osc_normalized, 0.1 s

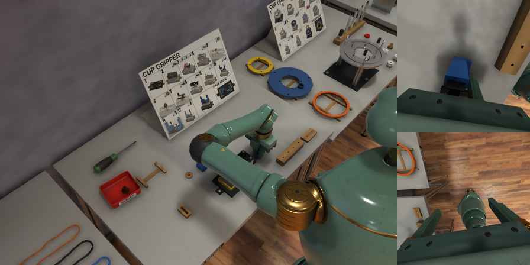R 330 -360 233, 0 0 -100, -77 -64 0, 110. L 464 153 23, 0 0 -100, -86 -50 0, 17. Base. Camera -325 598 1184, 62 -17 -76, -26 -97 0

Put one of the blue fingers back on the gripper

[0.000, 0.000, 0.000, 0.000, 0.000, 0.000, -1.00, 0.003, 0.000, 0.040, 0.000, 0.000, 0.000, 1.00, 0.000, 0.000, 0.000]
